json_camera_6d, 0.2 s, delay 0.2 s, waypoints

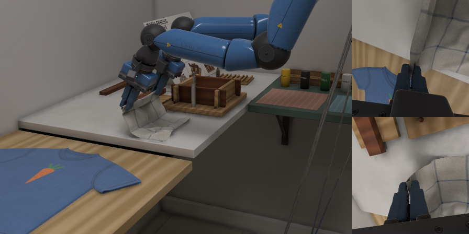R -62 -90 1569, -38 80 47, 78 55 -30, 8. L -144 -38 1414, -38 80 47, 82 53 -24, 8. Base. Camera 506, -1 -95 -32
{"right": {"position": [-0.062, -0.090, 1.569], "rotation": [0.496, -0.256, 0.830, 0.782, 0.548, -0.297], "gripper": 0.008}, "left": {"position": [-0.144, -0.038, 1.414], "rotation": [0.434, -0.292, 0.852, 0.817, 0.527, -0.235], "gripper": 0.008}, "base": [0.000, 0.000, 0.000]}

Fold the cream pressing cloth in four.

{"right": {"position": [-0.044, -0.125, 1.549], "rotation": [0.496, -0.257, 0.830, 0.782, 0.548, -0.298], "gripper": 0.008}, "left": {"position": [-0.125, -0.071, 1.392], "rotation": [0.434, -0.292, 0.852, 0.817, 0.527, -0.236], "gripper": 0.007}, "base": [0.000, -0.001, 0.000]}
